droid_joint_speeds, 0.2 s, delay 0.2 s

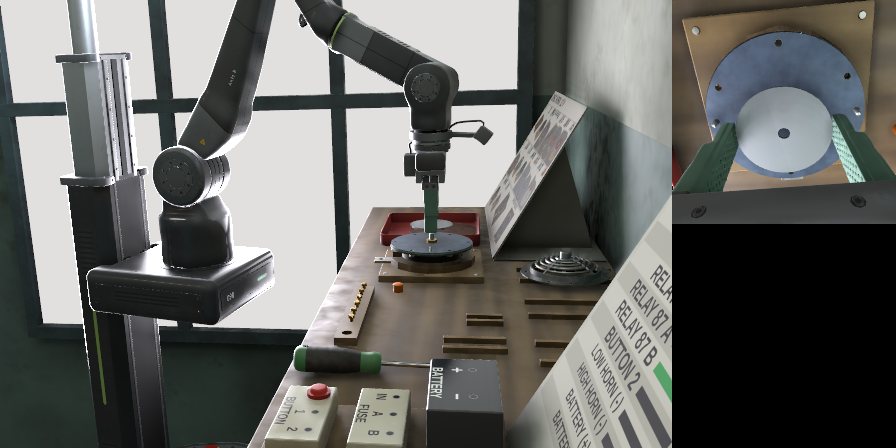R joints -2 35 83 0 61 -11, 564 -50 83, 0 0 -100, 23 -97 0, 71. Torso joints 424. Base. Camera 893 -1253 378, -38 90 -23, 93 38 -4

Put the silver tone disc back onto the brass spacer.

[-0.01, 0.05, 0.01, 0.00, -0.06, 0.01, 0.42, 0.000, 0.000, 0.000, 0.00]
